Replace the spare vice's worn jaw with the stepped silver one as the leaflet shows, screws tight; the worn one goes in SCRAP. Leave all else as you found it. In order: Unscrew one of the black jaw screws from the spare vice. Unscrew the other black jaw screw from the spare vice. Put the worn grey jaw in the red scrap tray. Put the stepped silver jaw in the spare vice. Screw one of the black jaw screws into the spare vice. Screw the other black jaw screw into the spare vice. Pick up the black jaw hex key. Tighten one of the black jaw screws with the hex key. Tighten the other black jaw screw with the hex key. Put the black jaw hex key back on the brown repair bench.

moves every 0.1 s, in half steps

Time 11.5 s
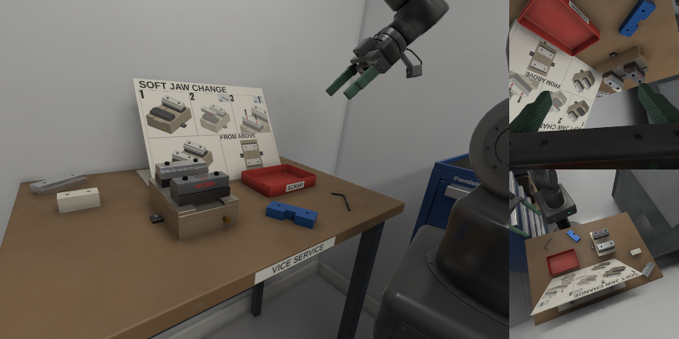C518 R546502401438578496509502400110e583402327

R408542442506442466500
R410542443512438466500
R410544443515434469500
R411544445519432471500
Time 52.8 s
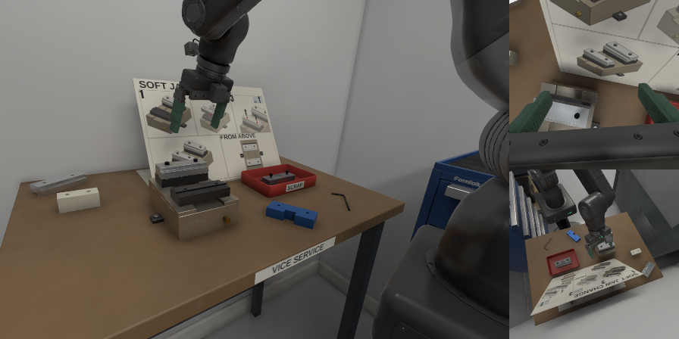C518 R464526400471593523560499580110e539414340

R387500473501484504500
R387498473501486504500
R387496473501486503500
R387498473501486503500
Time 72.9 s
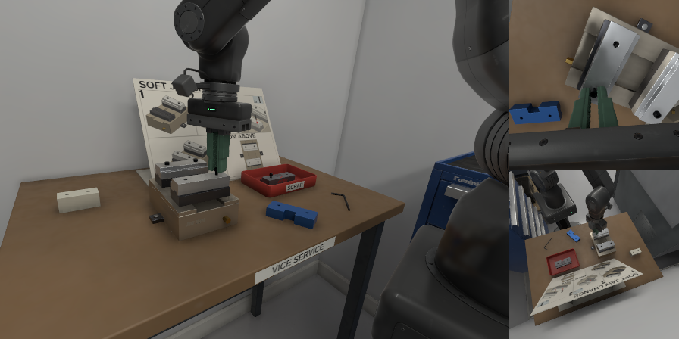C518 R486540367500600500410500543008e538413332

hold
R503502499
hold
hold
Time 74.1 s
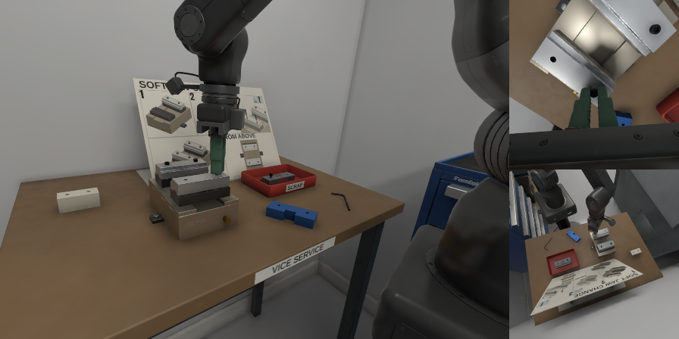C518 R486541367500600501523499597008e537413332

R502500494498610499500
R501500496500604500500
R501500496499566502500
R501500496499524502500
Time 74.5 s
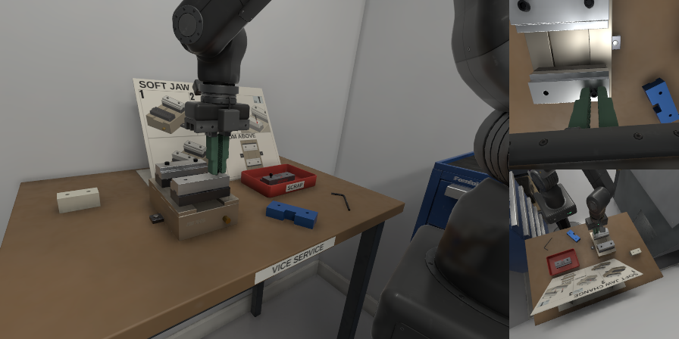C518 R486541367500600501579499561008e537413332

hold
hold
R503498499500500500500
hold
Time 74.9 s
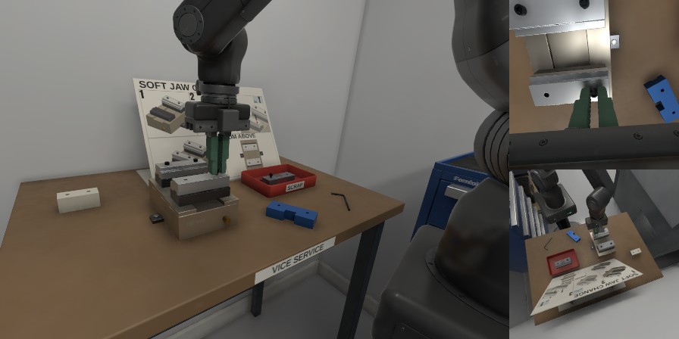C518 R486541367500600501581500559008e537413332

hold
hold
R503498499500500500500
hold
hold
hold
R503498499500500500510
R503498499500500500505
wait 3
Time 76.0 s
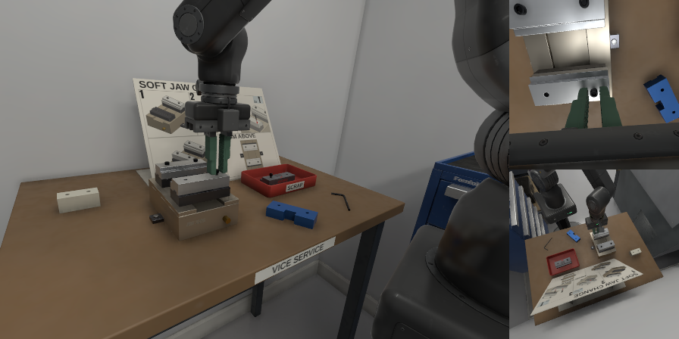C518 R486541367500600501581499559013e537413332

R501500509
R501502522498498499500
R497504520
R492502512
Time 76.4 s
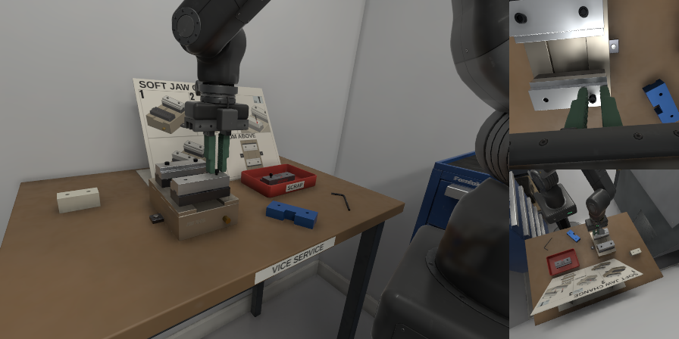C518 R485541369500600500580500560014e536414333

R491500501
R491500490
R502500477
R516498467
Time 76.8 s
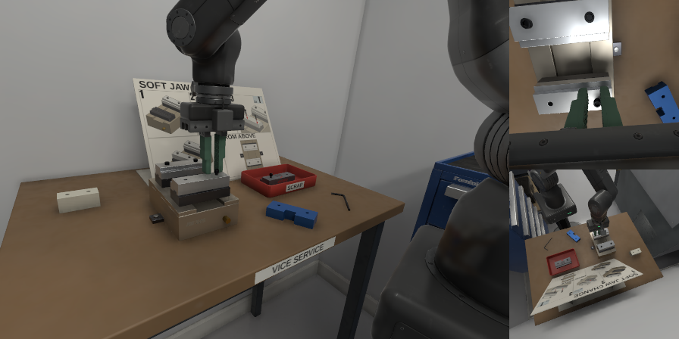C518 R483541369501600500580499559014e535415333

R522498468
R521498482
R515498499
R513498511
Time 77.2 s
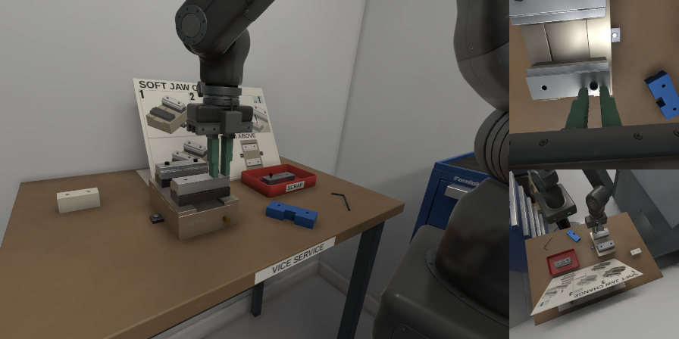C518 R487541365501600500580499560013e538413331

R503498522
R489498530
R482498532
R484500520
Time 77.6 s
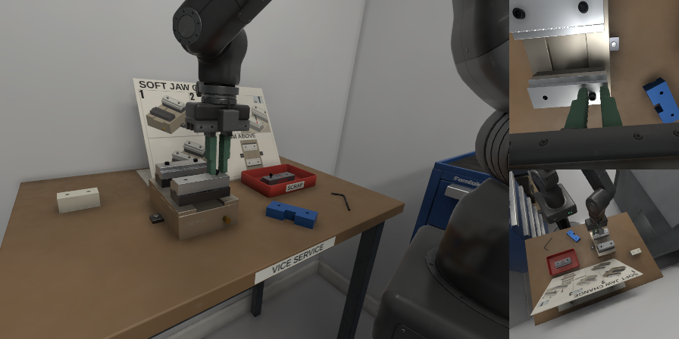C518 R485541369500600499580500560014e536414333

R489500502
R491500488
R502498477
R515498469
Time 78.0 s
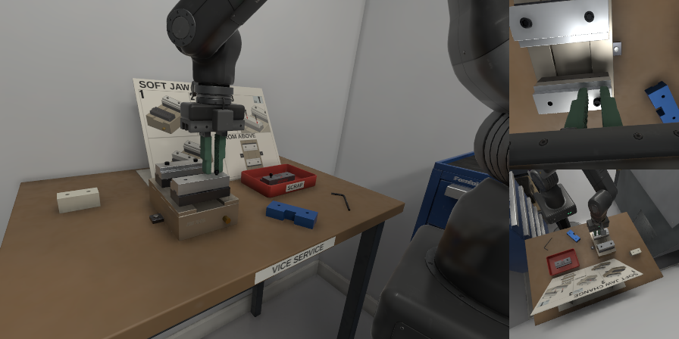C518 R483541369501600500580499560014e535415333

R521498469
R521498482
R515498499
R513498511
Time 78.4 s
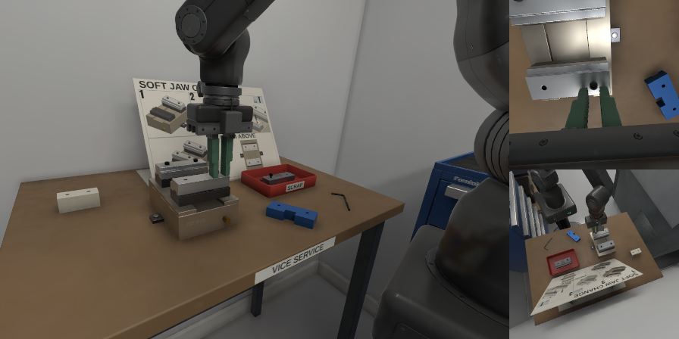C518 R487541365501600500580499560013e538413331

R503500522
R489500530
R482500532
R484500520
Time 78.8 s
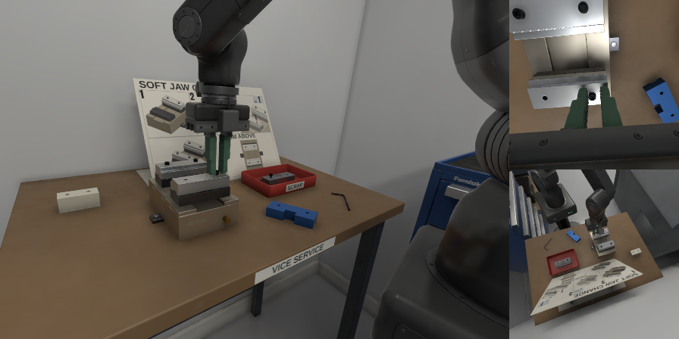C518 R485541369500600499580500560014e536414333

R489498502
R491498488
R502498477
R515500469
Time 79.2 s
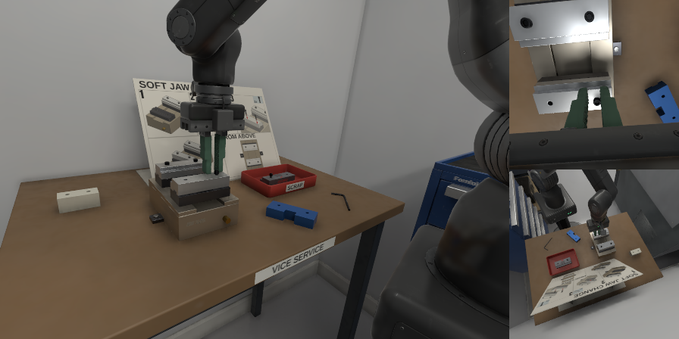C518 R484541368501600500580499559014e535415333

R521498469
R521498482
R516498497
R513498511
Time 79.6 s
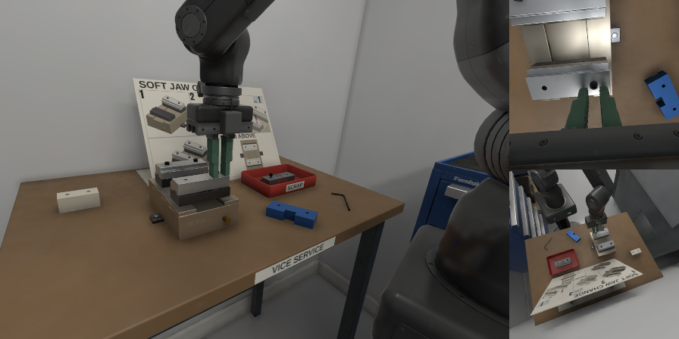C518 R487541365501600500580499560013e538413331

R503498522
R489500532
R482500534
R485500518
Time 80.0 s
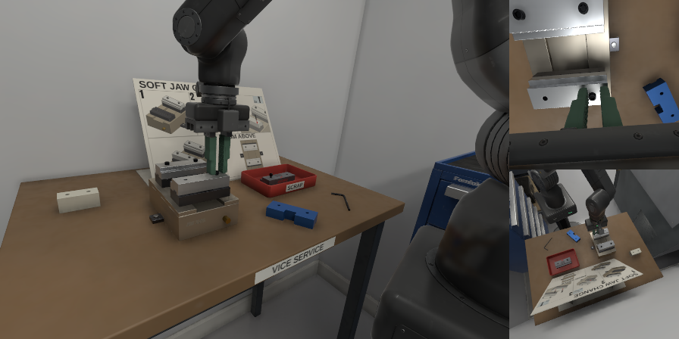C518 R485541369500600499580501560014e536414334

R489498502
R491498488
R502498477
R515500469
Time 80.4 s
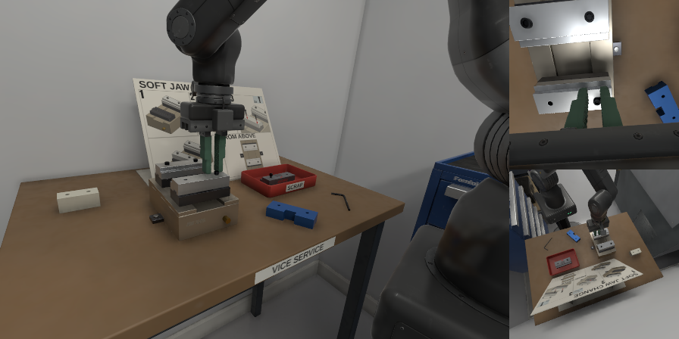C518 R483541369501600500580499560014e535415333

R521498469
R521498482
R515498495
R509500499
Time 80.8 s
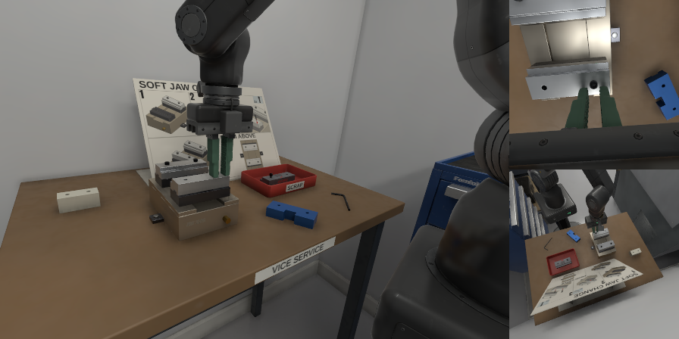C518 R487541364501600500580499560013e538413331

hold
hold
R502498501
R504498508
R505498515
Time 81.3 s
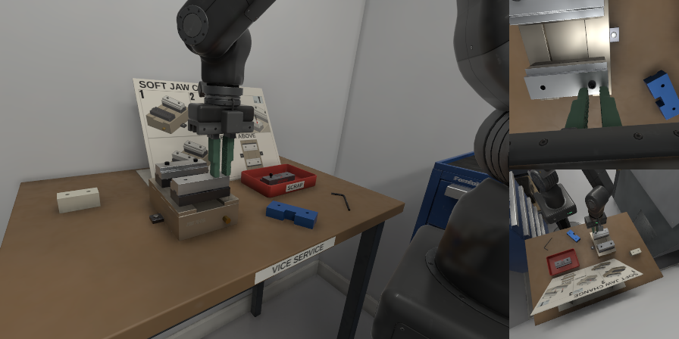C518 R488541365501600500580500560013e538413331

R496500524
R486500533
R482500528
R485500514
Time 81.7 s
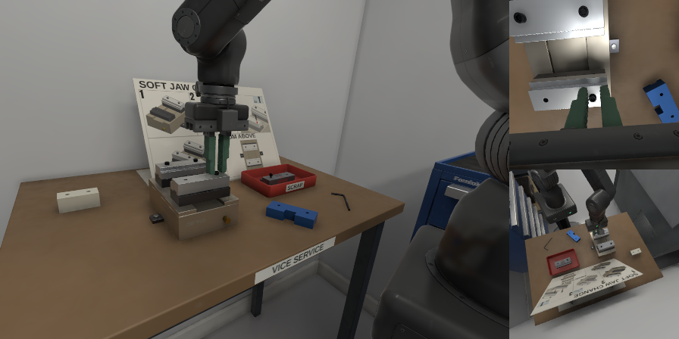C518 R485541369500600499580500560014e536414334

R491498497
R495498483502500501500
R507498473
R518498468
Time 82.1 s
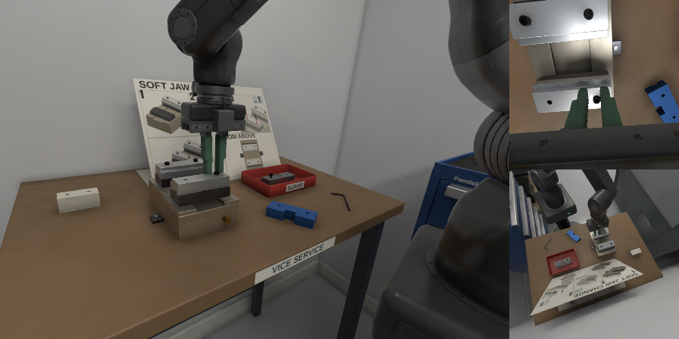C518 R484541368501600500580499559014e535414332

R520498473
R519498488
R516498503
R509500516
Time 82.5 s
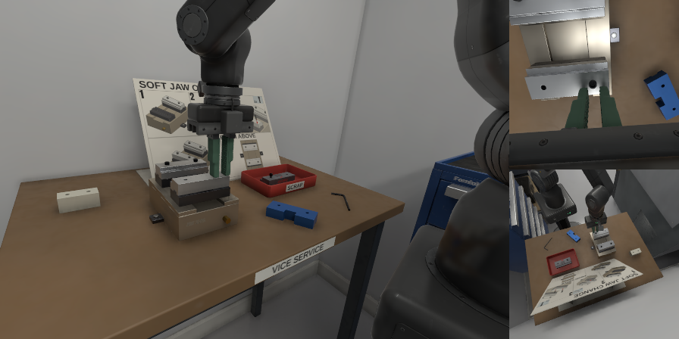C518 R488541365500600500580499560013e538413331

R498500525
R487500531
R484500526
R484498516
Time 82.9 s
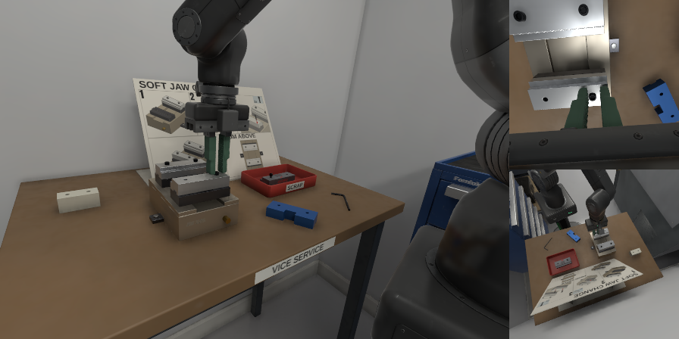C518 R485541369500600500580500560014e536414333

hold
R498500499
hold
hold
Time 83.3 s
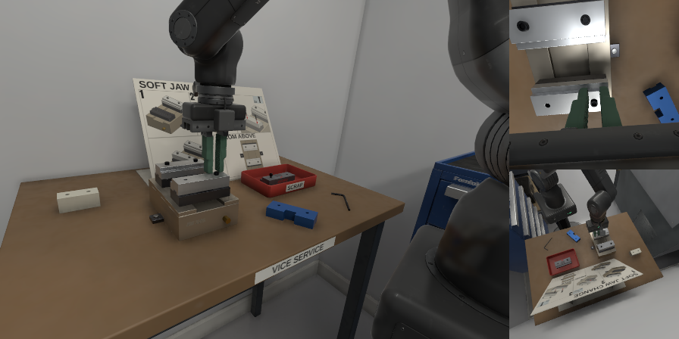C518 R483542370500600500580500559013e535415334

hold
hold
hold
R503498499
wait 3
R507476509503496503500
R517456525507490511500
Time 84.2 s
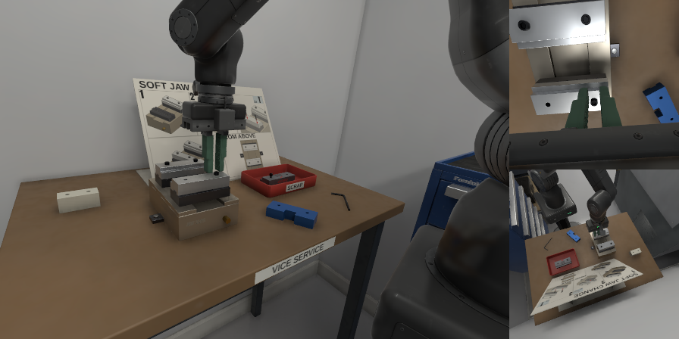C518 R484540370500600501580500560013e536414333

R534464554517478523500
R547486582529464532500
R555496596539452529500
R559496597544444520500
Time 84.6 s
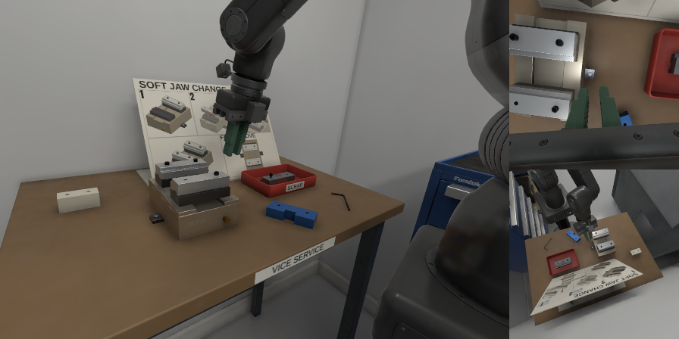C518 R491535383481597514566502575013e549409335

R562504594538442501500
R567514592526442480500
R566530583506444466500
R564542571489448458500
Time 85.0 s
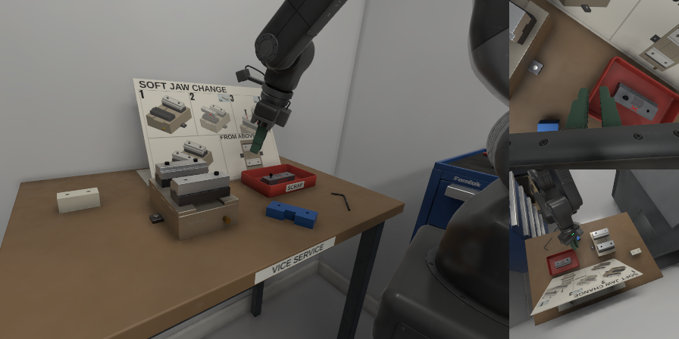C518 R506538405478595523524482596013e551410344

R557548560478454460500
R552548552473462467500
R539542539478476477500
R526536524486486486500
